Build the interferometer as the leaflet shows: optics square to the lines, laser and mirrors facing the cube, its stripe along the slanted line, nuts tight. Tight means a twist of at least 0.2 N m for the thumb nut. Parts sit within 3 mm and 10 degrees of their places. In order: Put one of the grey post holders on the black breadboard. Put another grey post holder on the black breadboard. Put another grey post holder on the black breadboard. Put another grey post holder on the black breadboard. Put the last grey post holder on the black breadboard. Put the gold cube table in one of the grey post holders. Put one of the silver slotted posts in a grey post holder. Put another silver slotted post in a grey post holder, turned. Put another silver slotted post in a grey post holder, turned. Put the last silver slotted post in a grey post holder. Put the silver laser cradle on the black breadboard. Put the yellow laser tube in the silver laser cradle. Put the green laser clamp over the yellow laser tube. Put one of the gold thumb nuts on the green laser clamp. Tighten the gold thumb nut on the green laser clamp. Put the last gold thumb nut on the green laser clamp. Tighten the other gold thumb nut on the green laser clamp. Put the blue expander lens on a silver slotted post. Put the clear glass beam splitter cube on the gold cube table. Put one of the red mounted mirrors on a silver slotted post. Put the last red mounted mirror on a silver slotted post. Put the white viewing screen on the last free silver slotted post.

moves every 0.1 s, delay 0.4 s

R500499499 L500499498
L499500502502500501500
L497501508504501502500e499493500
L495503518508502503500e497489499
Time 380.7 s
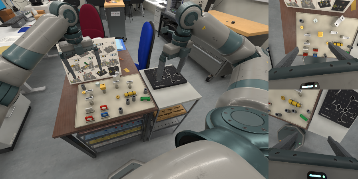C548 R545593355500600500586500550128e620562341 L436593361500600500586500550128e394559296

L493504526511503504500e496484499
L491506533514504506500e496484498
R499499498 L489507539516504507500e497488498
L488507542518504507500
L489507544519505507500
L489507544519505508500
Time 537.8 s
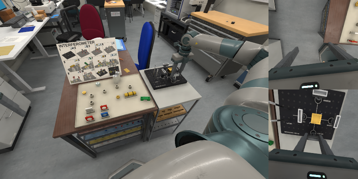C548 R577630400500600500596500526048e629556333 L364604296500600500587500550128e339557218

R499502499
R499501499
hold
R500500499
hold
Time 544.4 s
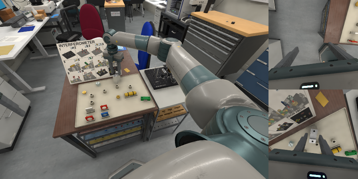C548 R465630405500600500594500467048e543563368 L364604296500600500587500550128e340557217

R501506499
hold
hold
hold
R501499499500500500460
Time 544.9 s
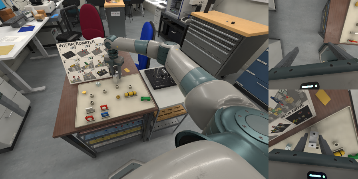C548 R465638405500600500594500467048e542567368 L364604296500600500587500550128e340557217

R501499499500500500460
R501499499500500500470
hold
hold
hold
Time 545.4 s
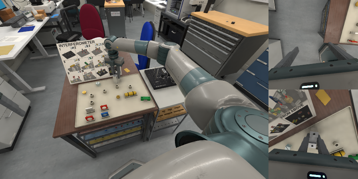C548 R465638405500600500594500467030e542567368 L364604296500600500587500550128e339557217

R501491499
R500482499
R500469500
R501460499
R506453499
R512451499500498500500
R524457500500495500500
R536464500500491500500
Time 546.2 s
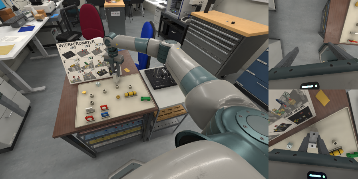C548 R465631405500600500594500467030e543563368 L364604296500600500587500550128e340557217

R546471500500489500500
R550474501500488500500
R552475501500488500500
R552475501499488500500
R553475501499488500500
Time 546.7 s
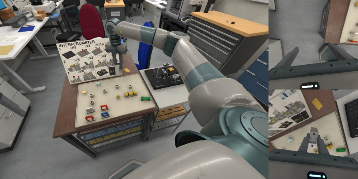C548 R474615405500600500596500474030e549556369 L364604296500600500587500550128e340557217

R553475500500488499500
R553477500500488499500
R553479501500488499500
R553484503500488500500
R553489504500488500500
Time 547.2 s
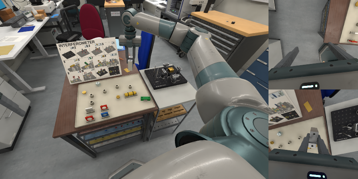C548 R496605406500600500600500492030e569552367 L364604296500600500587500550128e339557217

R555494504500488500500
R555497504500489500500
R554498503500489500500
R550498503500490500500
R540503502500492499500
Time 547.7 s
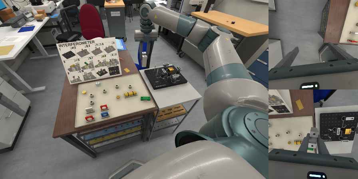C548 R518598407500600500600500510030e587549362 L364604296500600500587500550128e339557217

R528508502500494499500
R515513501
R506514500
hold
R500503498
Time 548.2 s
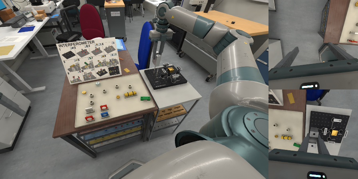C548 R539599409500600500597500524030e602550355 L364603296500600500587500550128e339557217

hold
hold
hold
hold
hold
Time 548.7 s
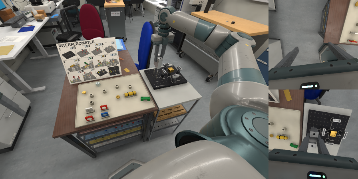C548 R542604409501600500596499526030e604552353 L364604296500600500587500550128e339557217

hold
R499497498
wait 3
R500498499
R500499499e497496501
R500500500
R500501500
R500501500500500501500
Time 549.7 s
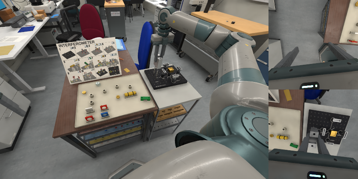C548 R541604409501600500596499526030e604552354 L364603296500600500587500550128e339557217

R500503499
R500504499
R500504499
R500505499
R500505499
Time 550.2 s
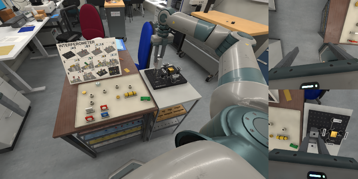C548 R541606410500600500596500526030e604552353 L364604296500600500587500550128e339557217

R500505498
R500505499
R500504499
R500504499
R500504499
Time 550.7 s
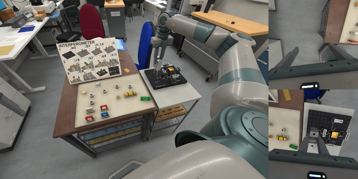C548 R541609410500600500596500526030e605553353 L364604296500600500587500550128e339557217

R500505499
R500505499
R500505499
R500505499
R500504499
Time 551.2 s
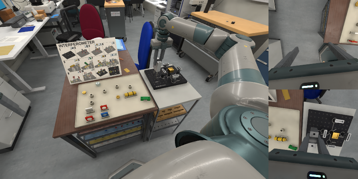C548 R541612410500600500596500526030e605554353 L364604296500600500587500550128e339557217

R500504499
R500504499
R500504499
R500504499
R500505499
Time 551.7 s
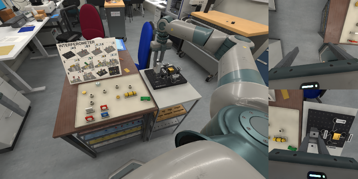C548 R541615410500600500596500526030e605555353 L364604296500600500587500550128e339557217

R500505499
R500505499
R500504499
R500505499
R500505499
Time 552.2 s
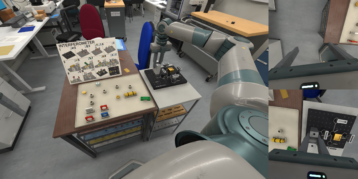C548 R541618410500600500596500526030e605556353 L364604296500600500587500550128e339557217

R500505499
R500505499
R500504499
R500505499
R500504499
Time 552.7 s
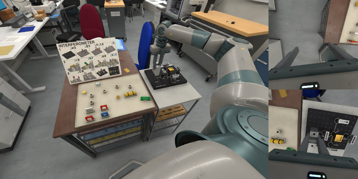C548 R541621410500600500596500526030e605557353 L364604296500600500587500550128e339557217

R500505499
R500505499
R500505499
R500504499
R500504499
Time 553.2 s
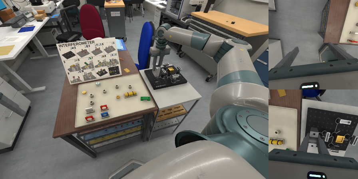C548 R541624410500600500596500526030e605558353 L364604296500600500587500550128e339557217

R500505499
R500505499
R500505499
R500505499
R500505499
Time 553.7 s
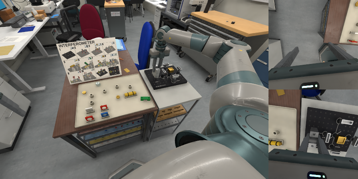C548 R541627410500600500596500526030e605559353 L364604296500600500587500550128e339557217

R500505499
R500504499
R500504499
R500504499
R500505499
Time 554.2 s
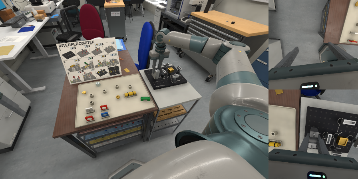C548 R541630410500600500596500526030e605560353 L364604296500600500587500550128e339557217

R500504499
R500503499
R500502499
R500501499
R500500499
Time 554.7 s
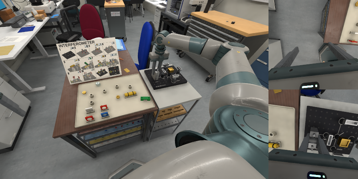C548 R541633410500600500596500526030e605561353 L364604296500600500587500550128e339557217

R500499499
hold
hold
R500500499500500500516
hold
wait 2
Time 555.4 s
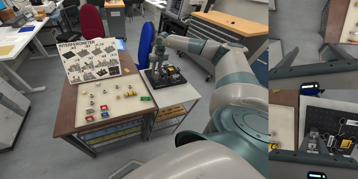C548 R541634410500600500596500526030e605562353 L364604296500600500587500550128e339557217

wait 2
R500491499
R500482499
R500469499
R500459498
R499452497
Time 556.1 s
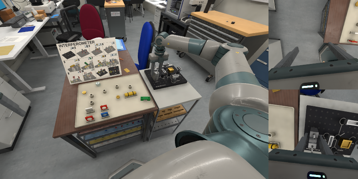C548 R541635410500600500596500526046e605562353 L364604296500600500587500550128e339557217

R495451494
R484464485e493486505
R473479476
R463493468
R459501464500500500505
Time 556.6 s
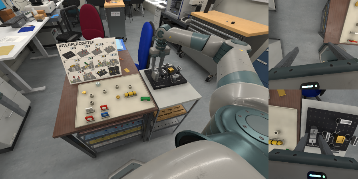C548 R541622410500600500596500526046e605558353 L364604296500600500587500550128e339557217

R457506462
R457508461500499500518
R457511462
R457513462499499500514
R457515462
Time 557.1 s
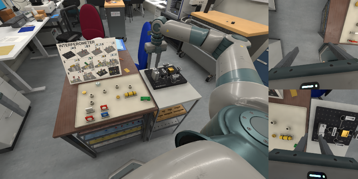C548 R530613400500600500596500526048e602555355 L364604296500600500587500550128e339557218

R457516462499499501515e471508512
R458516462e468507512
R459517463500499501507
R465521468500499500500
R472526475
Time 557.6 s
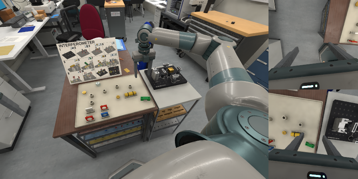C548 R511619384501600500596499527080e592558360 L364604296500600500587500550128e339557218

R484531485
R493532492
R498528497
R500521499
R500513500
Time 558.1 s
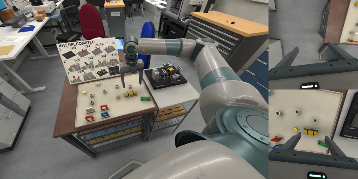C548 R495627370501600500596499528102e580562364 L364604296500600500587500550128e339557218

hold
R501501499
hold
hold
hold
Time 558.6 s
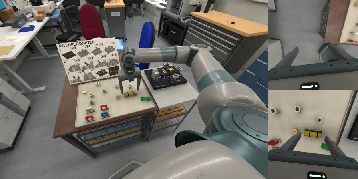C548 R493638368501600500596499529102e578568364 L364604296500600500587500550128e339557217

hold
R501499500
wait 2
R501502500
R501506500
R502511500
R501514500
R501515500
R500514500
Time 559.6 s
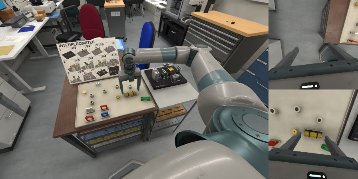C548 R493639369500600500596500529102e578568364 L364604296500600500587500550128e339557217

R501511499
R500508499
hold
hold
hold
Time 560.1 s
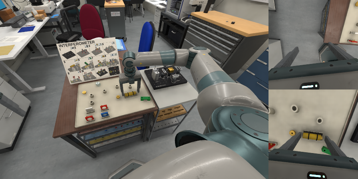C548 R493645369501600500596499528102e578572363 L364604296500600500587500550128e339557217

hold
R501499500500500500460
R501499500500500500460
R501499500500500500460
R501499500500500500490
R501499500500500500490
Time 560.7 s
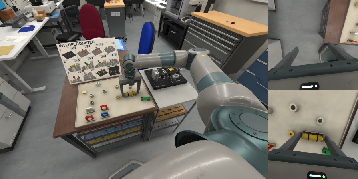C548 R493647369500600500596500529102e578572363 L364604296500600500587500550128e339557217

R501499500500500500490
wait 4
R501499500501500500514
R501499500501500500505
hold
hold
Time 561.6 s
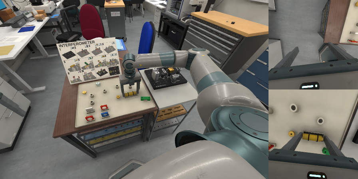C548 R493647369500600500596500529094e578572363 L364604296500600500587500550128e339557218

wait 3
R501498499
hold
R501497499
R501497499
hold
hold
